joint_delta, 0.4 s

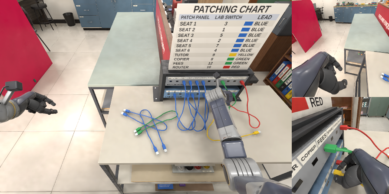R joints 27 39 -29 58 -24 -60 112, 676 -419 896, 64 0 -77, 0 -100 0, 5, tips 15 30 125, 16 57 126, 6 44 74, -10 40 66, -21 39 60. L joints 85 41 -52 114 52 -86 39, 457 365 1062, 28 -46 -85, -85 -53 1, 15, tips 15 -26 124, 15 -69 125, 7 -43 74, -10 -40 66, -22 -39 60. Torso joints 632. Base. Head 0 47. Camera 113 1 1493, 68 0 -73, 0 -100 0

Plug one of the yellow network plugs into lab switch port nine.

R500501500499502501499495t506545477i508460474m500500497r500500497l500500497 L500500500500500500500499t500500500i500500500m500500500r500500499l500500500 B500500500 E499500
